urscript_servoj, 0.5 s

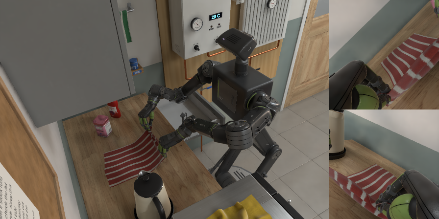R joints 27 31 -12 119 48 -77 22, 503 -153 1029, 15 39 -91, 93 26 26, 0, tips 13 45 123, 21 50 126, 2 49 127, -12 47 122, -28 49 109. L joints 109 29 -120 119 37 -59 99, 502 43 1023, 24 -6 -97, -93 25 -25, 0, tips 14 -44 123, 22 -51 126, 2 -46 125, -13 -47 122, -28 -49 110. Torso joints 467. Base. Camera 802 875 2002, -29 -73 -62, -90 43 -9
servoj([0.4708, 0.5459, -0.2145, 2.0704, 0.8448, -1.3355, 0.3869]) # right
rq_move(255) # right
set_thumb([0.013, 0.045, 0.123]) # right
set_index([0.021, 0.050, 0.126]) # right
set_middle([0.002, 0.049, 0.127]) # right
set_ring([-0.012, 0.047, 0.122]) # right
set_little([-0.028, 0.049, 0.109]) # right
servoj([1.9075, 0.5063, -2.0869, 2.0813, 0.6479, -1.0383, 1.7227]) # left
rq_move(255) # left
set_thumb([0.014, -0.044, 0.123]) # left
set_index([0.022, -0.051, 0.126]) # left
set_middle([0.002, -0.046, 0.125]) # left
set_ring([-0.013, -0.047, 0.122]) # left
set_little([-0.028, -0.049, 0.110]) # left
set_torso([0.467])
set_base([0.000, 0.000, 0.0000])

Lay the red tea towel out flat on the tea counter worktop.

servoj([0.3391, 0.6098, -0.2308, 2.1966, 0.8586, -1.4269, 0.4367]) # right
rq_move(254) # right
set_thumb([0.020, 0.083, 0.101]) # right
set_index([0.018, 0.026, 0.113]) # right
set_middle([0.006, 0.036, 0.119]) # right
set_little([-0.028, 0.050, 0.109]) # right
servoj([1.8589, 0.4929, -2.1124, 2.1890, 0.7074, -1.0757, 1.7372]) # left
set_thumb([0.020, -0.076, 0.105]) # left
set_index([0.018, -0.029, 0.115]) # left
set_middle([0.005, -0.037, 0.119]) # left
set_torso([0.466])
